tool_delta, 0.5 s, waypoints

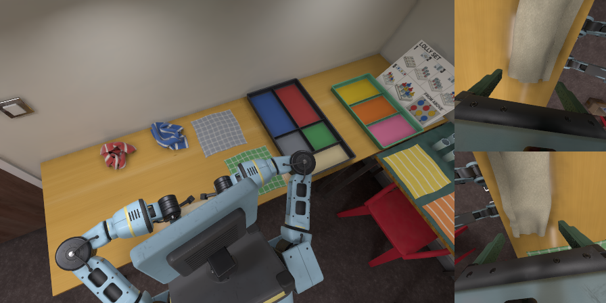R 25 1067 295, 0 100 0, -41 0 91, 110. L -177 1068 217, 0 100 0, 40 0 -91, 110. Base. Camera 1943, 4 89 46, 100 -4 0

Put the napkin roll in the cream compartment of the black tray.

R501497542 L500501542500500500500 B500500500
